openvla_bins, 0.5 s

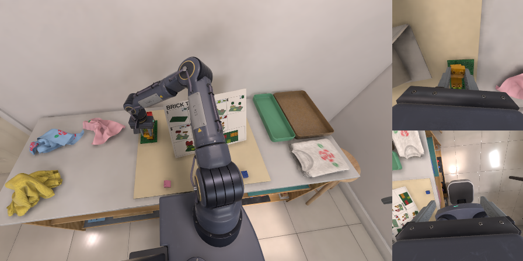R 397 187 293, 0 57 82, 14 81 -57, 110. L -262 15 880, 0 57 82, -100 -1 1, 31. Base. Head 82 55. Camera 833, 0 -57 -82

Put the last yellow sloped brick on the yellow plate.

128 128 128 128 128 128 255 132 128 141 129 116 107 1 128 128 128 128 128
